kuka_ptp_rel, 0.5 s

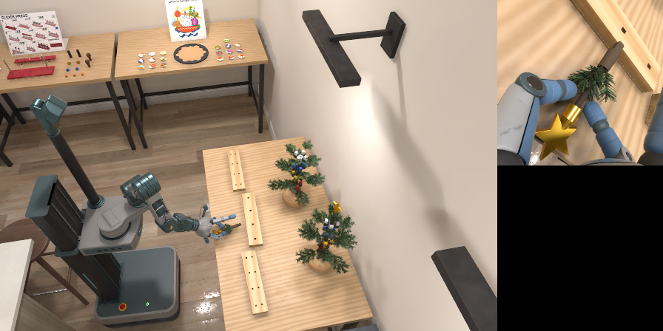R joints -36 89 34 135 -45 -15 28, 596 -56 24, 78 10 -62, 13 -99 0, 18, tips 0 -18 157, 124 0 138, 0 19 158, -124 0 138. Torso joints 591. Base. Camera 638 -983 1665, 7 63 -77, 99 -12 -1

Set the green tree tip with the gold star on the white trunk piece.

PTP_REL {A1 0.02, A2 -0.01, A3 -0.25, A4 0.11, A5 0.01, A6 0.08, A7 0.08}
GRIP(5.6)
SET_thumb({thumb_x 0.0, thumb_y 7.2, thumb_z 0.1})
SET_middle({middle_x 0.0, middle_y -7.9, middle_z 0.1})
